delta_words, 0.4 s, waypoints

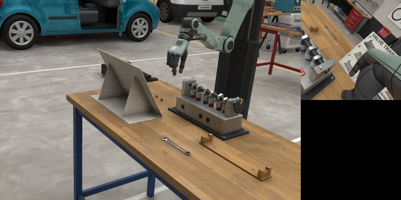R 175 498 1789, 0 100 0, -56 0 -83, 26, tips 19 24 149, 20 86 150, 8 52 89, -13 49 79. Base. Camera 1549, 2 35 94, 100 -7 0

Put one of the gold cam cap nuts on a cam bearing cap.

R left 18 down 27 away 17 ccw 15 close 9t500507499i500494499m500500499r500500500 B500500500
